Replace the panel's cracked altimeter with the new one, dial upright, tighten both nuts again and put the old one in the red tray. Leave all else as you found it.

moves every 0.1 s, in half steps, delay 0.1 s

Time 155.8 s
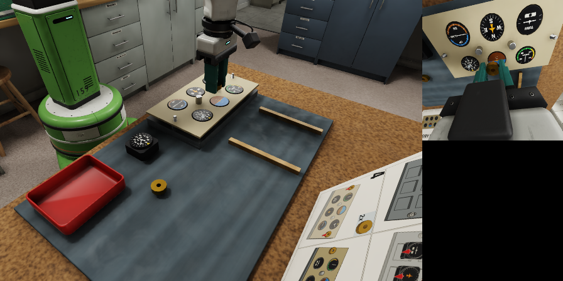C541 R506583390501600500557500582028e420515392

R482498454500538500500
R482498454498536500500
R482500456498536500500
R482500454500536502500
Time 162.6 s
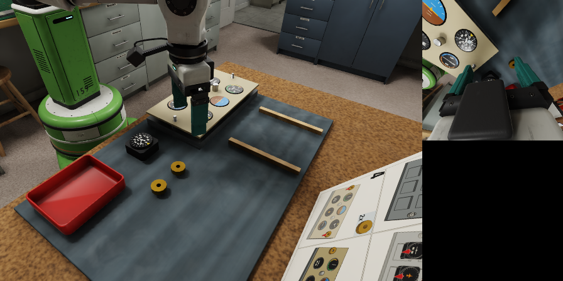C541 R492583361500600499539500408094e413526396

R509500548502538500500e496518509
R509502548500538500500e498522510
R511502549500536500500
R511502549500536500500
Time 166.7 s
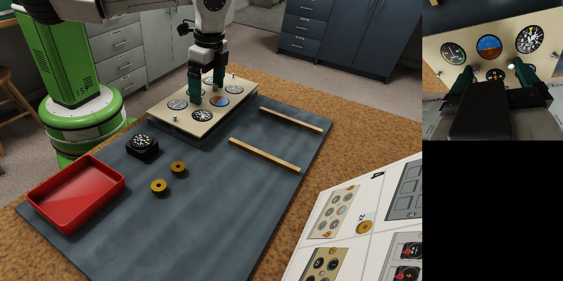C541 R500592399499600500445500417094e415536401

hold
hold
R498500500
hold
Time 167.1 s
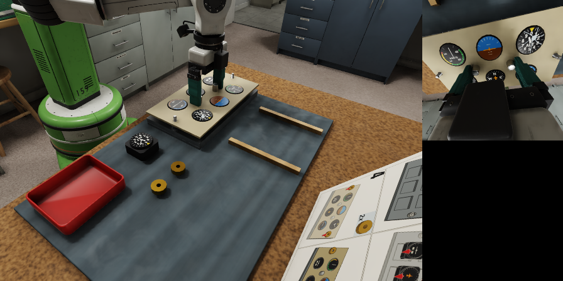C541 R500593399499600500445500417094e415536401

R500500500
R502500500500500500460
R500500500500500500460
R500500500500500500460
hold
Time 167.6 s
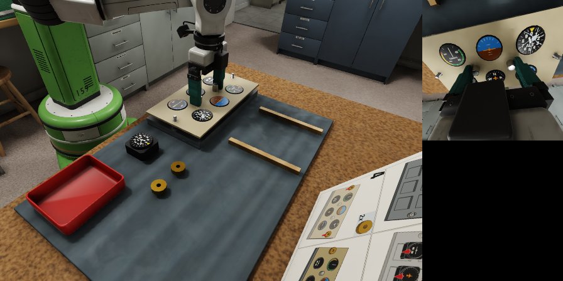C541 R500593399499600500445500417094e415536401

R500498502500500500490
R500498502500500500490
R500498500500500500490
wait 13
R498496500
hold
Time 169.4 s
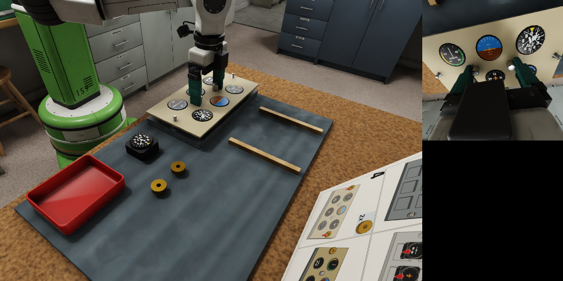C541 R500593399499600500445500417091e415536401

R500494500
hold
R500494502
R500492500
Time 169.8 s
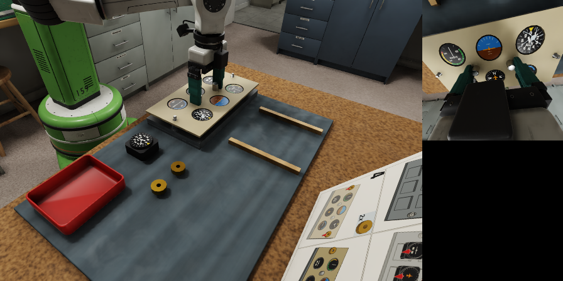C541 R500592399499600500445500417091e415536401

R500492500
R500492500
R500490500
R500490500
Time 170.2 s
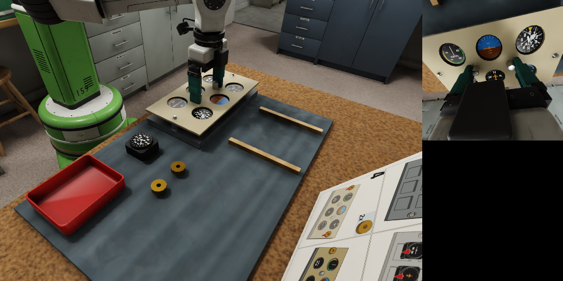C541 R500591399499600500445500417091e415536401

hold
R500494500
R500492500
R500492500
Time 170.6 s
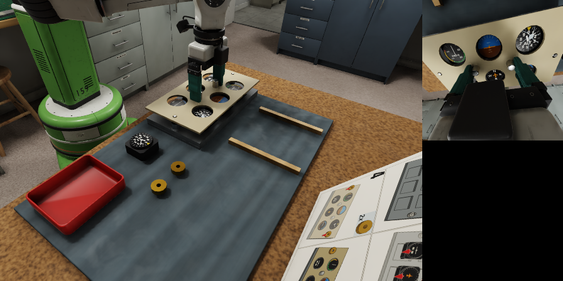C541 R500590399499600500445500417091e415535400

R500494500
R500494500
R500492502
R500492502
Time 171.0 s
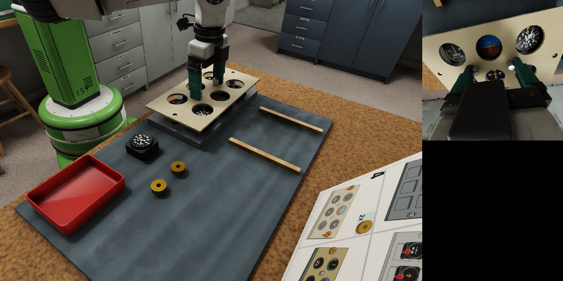C541 R500588399499600500445500417091e415535400

R500492500
R500492500
R500492500
R500494500
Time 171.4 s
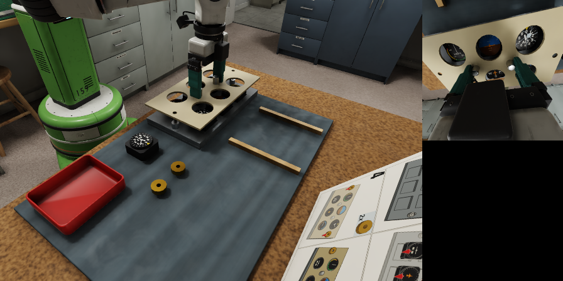C541 R500587399499600500445500417091e415534400

R500494500
R500492500e497492495
R500492500e497492495
R500494502e498496498
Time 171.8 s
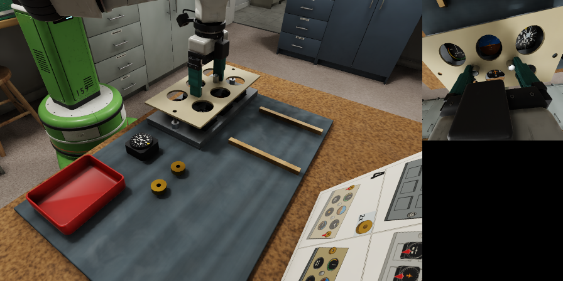C541 R500586399499600500445500417091e415533399

Re498498500
hold
hold
hold
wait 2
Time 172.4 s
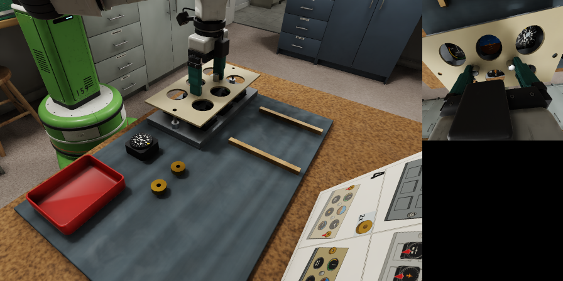C541 R500585399499600500445500417091e415533399

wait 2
R509494494
R519490485
R530492479
R539496475
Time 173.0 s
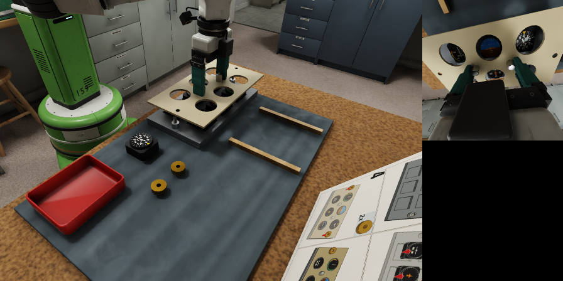C541 R503584397499600500445500417091e417532398

R544498469498500498500
R545498468
R545498468
R546500470e548484493
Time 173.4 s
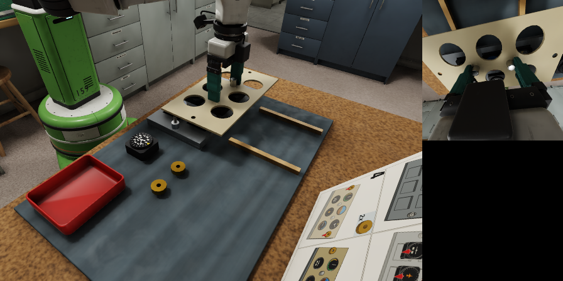C541 R513584390500600500445500417091e426531397

R546500470e548480493
R544500471
R544500471500500500500
R544498469
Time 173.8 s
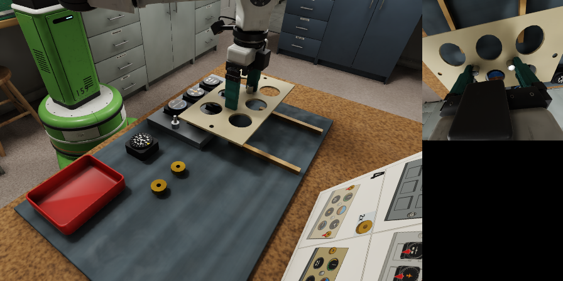C541 R522585384500600500445500417091e436527396

R546498470
R546498470
R546498470
R542502471
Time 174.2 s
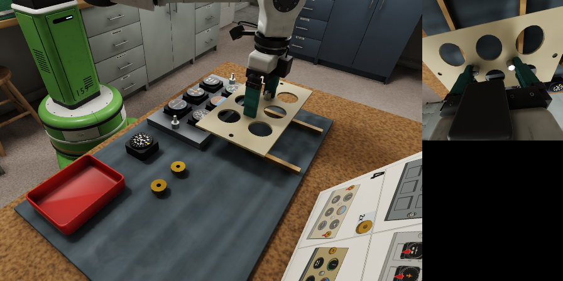C541 R532585377500600500445500417091e447525396

R537512476e546486506
R530524479
R521536484
R516542489
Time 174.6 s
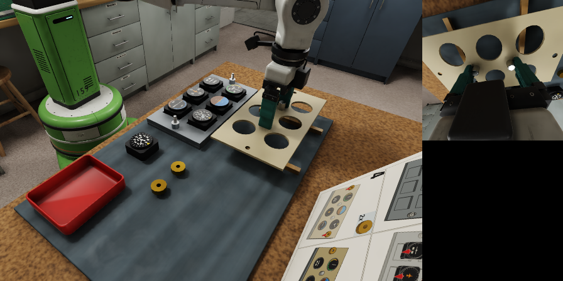C541 R540589372500600500445500417091e458522398

R512538492
R509526494
R504512499
R500502500
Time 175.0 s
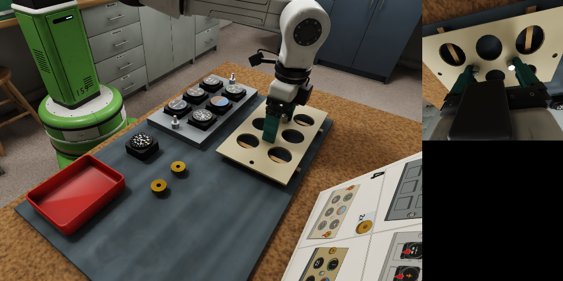C541 R542597370500600500445500417091e463525401

hold
R500498500
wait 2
R500500502
R500502500
R500502500
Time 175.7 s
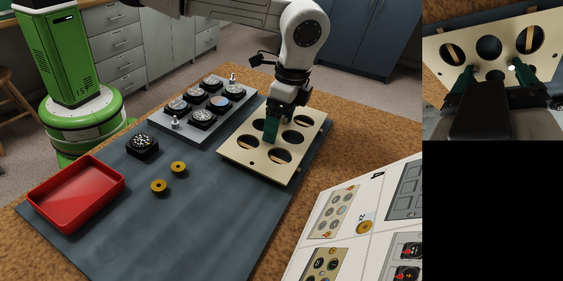C541 R542597370500600500445500417091e463526401

R500502500
hold
R500502500
R500502500
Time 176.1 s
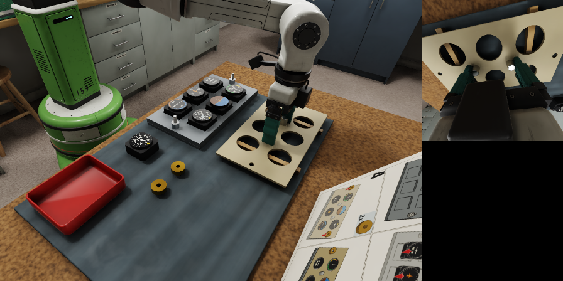C541 R542598370500600500445500417091e463526401

R500502500
R500504500
R500498500
hold
hold
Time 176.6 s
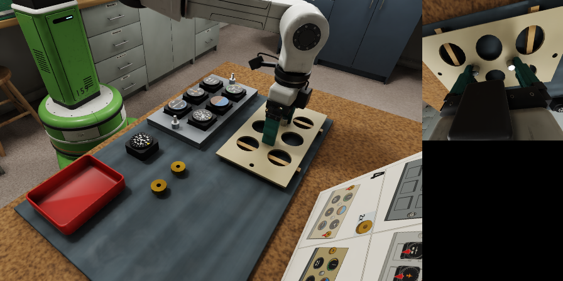C541 R542598370500600500445500417091e464526402

hold
hold
hold
R500500500500500500514
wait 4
R500498502
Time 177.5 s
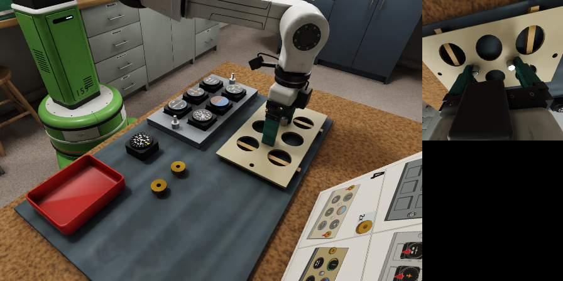C541 R542598370500600500445500417094e464526402

hold
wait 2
R500498500
R500494500
R500490500
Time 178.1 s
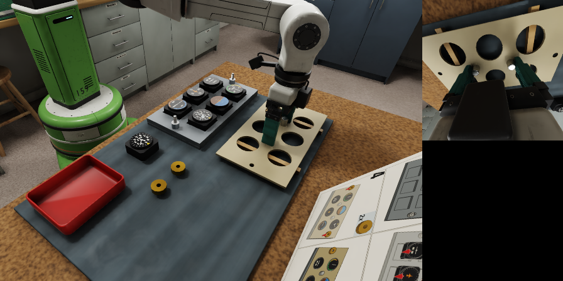C541 R542598370500600500445500417094e464526402

R500488500
R500486500
R498486500
R498486500
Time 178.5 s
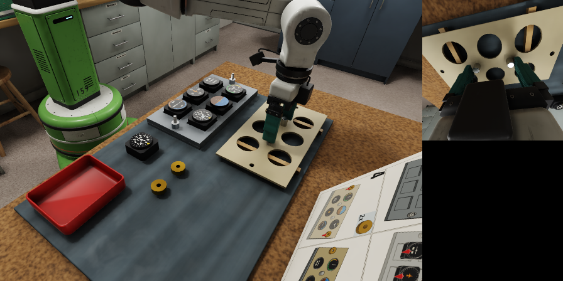C541 R542595370500600500445500417094e463525401

R500488502
R500490502
R500494500
hold
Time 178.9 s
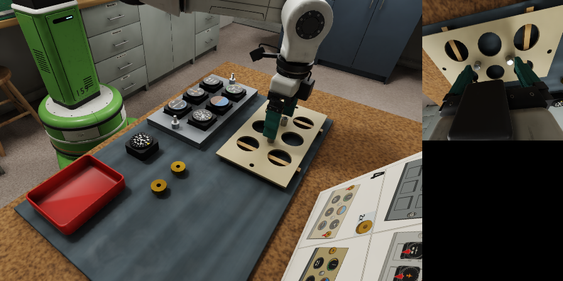C541 R542593370500600500445500417094e463525400

hold
hold
R489486502500500500468
R479474504
R458474507
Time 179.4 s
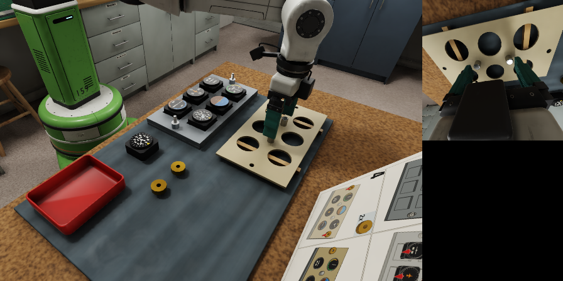C541 R542592371500600500445500417094e462524400

R441484510e430506481
R429492511e422510484
R429496511e423512490
R428498513e424514494
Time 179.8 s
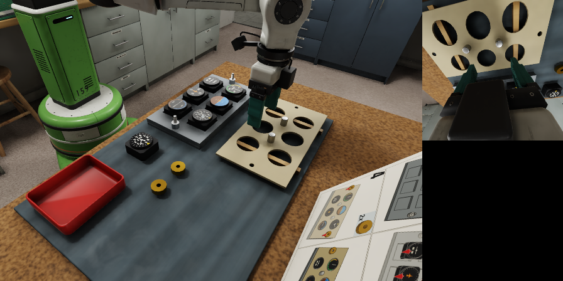C541 R530588372500600500445500417073e448525396

R426496513e425512497
R427494511
R427496511
R429502511
